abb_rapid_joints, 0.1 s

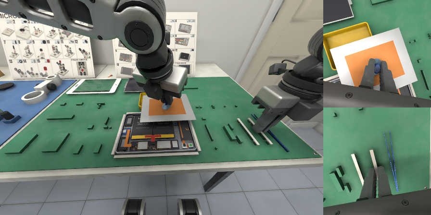R joints 117 74 -98 130 -72 99 -125, 312 -276 19, 0 0 -100, 4 -100 0, 6. L joints 132 19 -107 116 102 -62 67, 385 -16 61, 38 -20 -91, -47 -88 0, 11. Torso joints 162. Base. Head 0 41. Camera 124 0 259, 75 0 -66, 0 -100 0
T_ROB_R: MoveAbsJ [117.5,74.2,-97.9,130.0,-72.3,99.0,-125.4], vmax, fine, tool0;
T_ROB_R: g_MoveTo 5.6;
T_ROB_L: MoveAbsJ [132.0,19.4,-107.0,116.0,102.1,-61.7,66.6], vmax, fine, tool0;
T_ROB_L: g_MoveTo 11.2;
Set_torso [162.0];
Set_base [0.0,0.0,0.0];
Set_head [0.0,41.4];

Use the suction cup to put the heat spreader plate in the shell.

T_ROB_R: g_MoveTo 6.8;
T_ROB_L: MoveAbsJ [135.7,23.1,-105.3,126.0,103.2,-62.1,72.3], vmax, fine, tool0;
T_ROB_L: g_MoveTo 0.0;
Set_base [0.1,0.0,0.0];
